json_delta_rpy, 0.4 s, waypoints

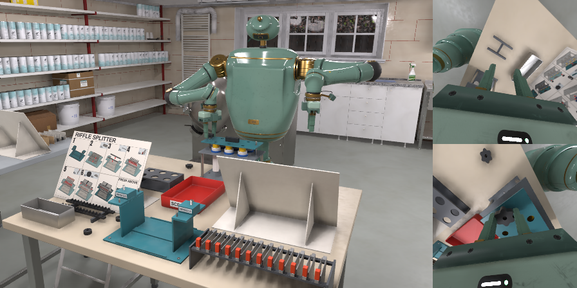R 327 -165 209, 0 0 -100, -89 46 0, 36. L 342 324 299, 0 0 -100, 96 30 0, 40. Base. Camera 1938 571 663, -88 -38 -27, -40 92 1

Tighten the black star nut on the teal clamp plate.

{"right": {"position": {"x": -0.5, "y": 0.5, "z": 0.6}, "rotation": {"roll": 0.0, "pitch": 0.1, "yaw": -0.1}, "grip": 0.50}, "left": {"position": {"x": -0.2, "y": 0.1, "z": 0.0}}, "base": {"forward": 0.0, "left": 0.1, "turn_left": 0.0}}
